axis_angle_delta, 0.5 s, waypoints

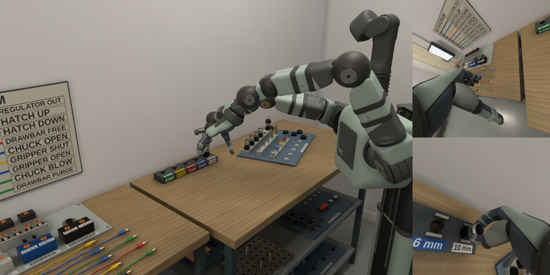R 603 -509 933, -1 0 -100, 26 -97 -1, 18, tips 13 24 104, 20 55 105, 5 54 105, -9 36 47. L 570 72 1155, 0 0 -100, -100 0 0, 81, tips 13 10 103, 18 -89 104, 3 -89 105, -11 -90 102. Base. Camera 594 1081 1579, 1 -94 -35, -100 0 -3

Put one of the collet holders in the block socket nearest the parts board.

right position: -0.1 0.0 -0.1; rotation: 0.42 0.66 -0.62 0.1; gripper: 1.9; thumb: 0.0 -0.1 0.0; index: 0.0 0.1 0.0; middle: 0.0 0.1 0.0; ring: 0.0 0.0 0.0
left position: 0.0 0.0 0.0; rotation: -0.51 -0.86 -0.06 0.1
base: 0.0 0.0 0.0
